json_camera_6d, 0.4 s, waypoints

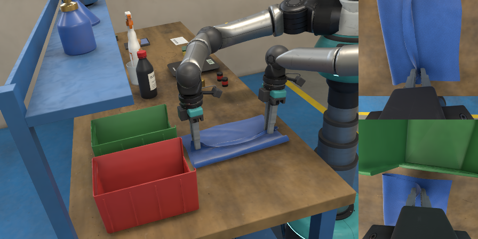R 52 73 1043, 12 85 51, -27 -46 84, 11. L 282 27 1076, 0 90 43, -27 -42 87, 12. Camera 622, -12 -85 -51
{"right": {"position": [0.052, 0.073, 1.043], "rotation": [-0.955, 0.239, -0.178, -0.273, -0.464, 0.843], "gripper": 0.011}, "left": {"position": [0.282, 0.027, 1.076], "rotation": [-0.963, 0.118, -0.241, -0.269, -0.417, 0.868], "gripper": 0.012}}

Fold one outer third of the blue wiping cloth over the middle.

{"right": {"position": [0.052, 0.073, 1.043], "rotation": [-0.955, 0.239, -0.177, -0.273, -0.464, 0.843], "gripper": 0.000}, "left": {"position": [0.282, 0.025, 1.079], "rotation": [-0.963, 0.118, -0.242, -0.269, -0.416, 0.868], "gripper": 0.004}}
